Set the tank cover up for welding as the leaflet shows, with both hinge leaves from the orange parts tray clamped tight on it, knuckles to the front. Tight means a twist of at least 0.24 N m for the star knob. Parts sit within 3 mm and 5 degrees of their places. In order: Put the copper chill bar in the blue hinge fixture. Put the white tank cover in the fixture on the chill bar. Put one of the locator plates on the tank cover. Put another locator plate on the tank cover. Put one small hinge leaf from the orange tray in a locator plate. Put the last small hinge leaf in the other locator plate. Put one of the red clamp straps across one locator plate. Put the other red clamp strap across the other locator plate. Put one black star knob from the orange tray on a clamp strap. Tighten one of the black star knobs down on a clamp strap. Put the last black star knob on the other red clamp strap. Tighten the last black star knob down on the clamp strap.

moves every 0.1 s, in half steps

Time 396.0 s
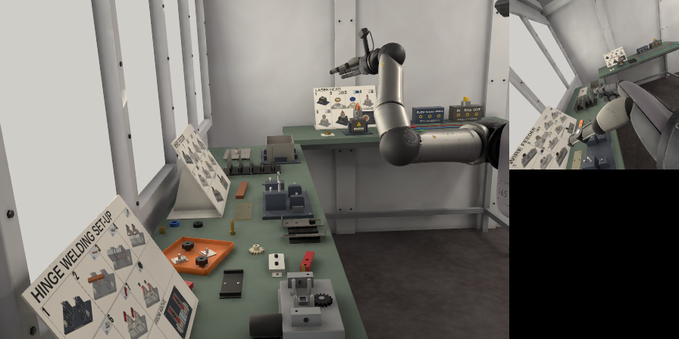C515 R562520607413529539541500591081t513490603i518589604m503590605r489590602e582559513

R501498498
hold
R503502504496500503500
R503508511492502507500
R505516521485504510500
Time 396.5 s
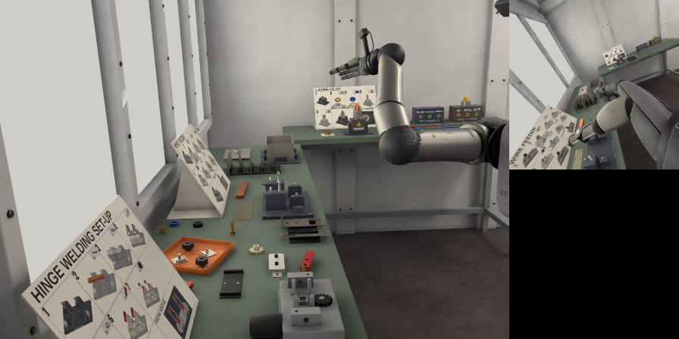C515 R562521608412528539541504591081t513490603i518589604m503590605r489590602e582559514

R504524530478504515500
R506532540471506521500e497474514
R507544547465506527500e498468521
R506554553459508530500e498464521
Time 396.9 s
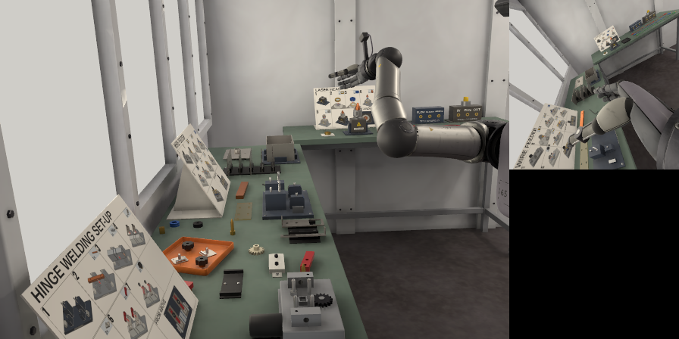C515 R562526614410524537542522588081t513490603i518589604m503590605r489590602e581555517

R505566555451510535500e498462529
R504576556442514539500e499456531
R500588555435516545500e501452537
R494600549429516548500e504446539
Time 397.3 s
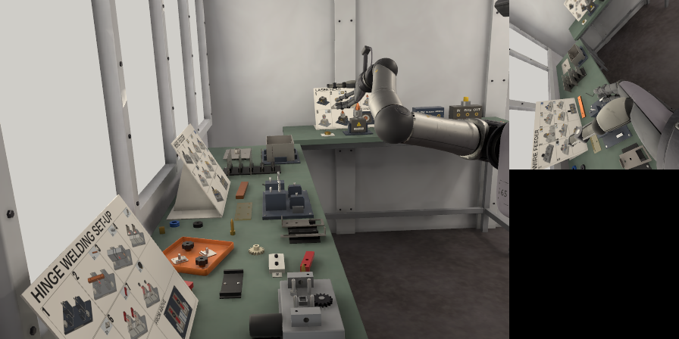C515 R562541626408514538537564568081t513490603i518589604m503590605r489590602e581548522

R488612539422518551500e507446542
R478620524414518554500e510444544
R467624507406520556500e514442546
R453626486401520558500e520438547
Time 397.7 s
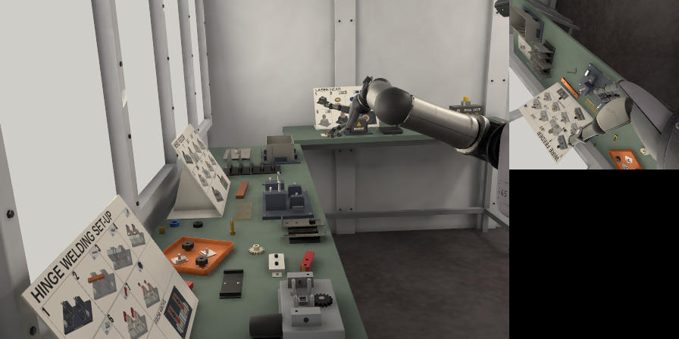C515 R559559631410505542518594528081t513490603i518589604m503590605r489590602e583538530

R439622462394520557500e524438549
R421612435387518557500e530438550
R407596407379514555500e533438552
R394572377374510552500e540440553
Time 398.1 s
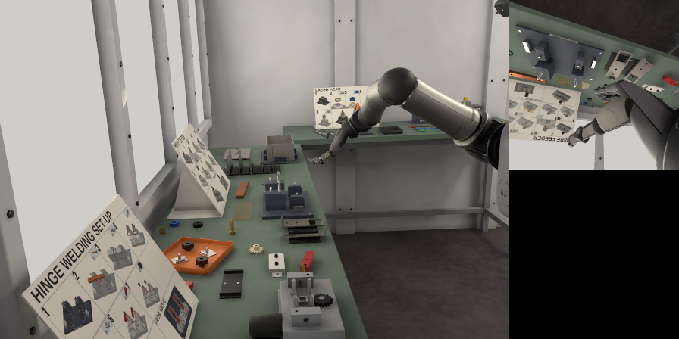C515 R544582619414506550479586454081t513490603i518589604m503590605r489590602e587527538

R385540351369504550500e544440553
R383510330365500543500e548444553
R390498325364502529500e548452562
R408518339363508501500e544468578
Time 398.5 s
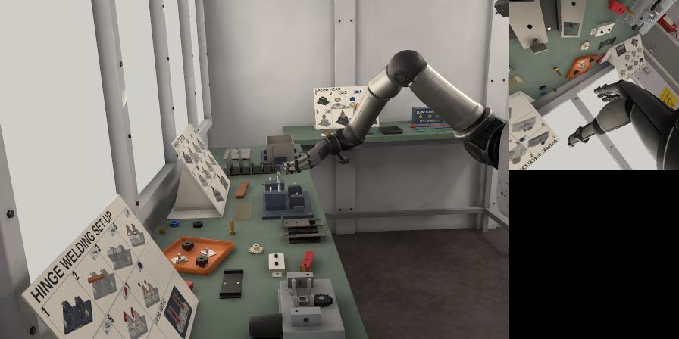C515 R526586594412520543463529412081t513490603i518589604m503590605r489590602e595517547

R432550365373516470500e538488598
R454572396390522447500e533506607
R469568419408526439500e531518607
R475546437423532440500e530526600
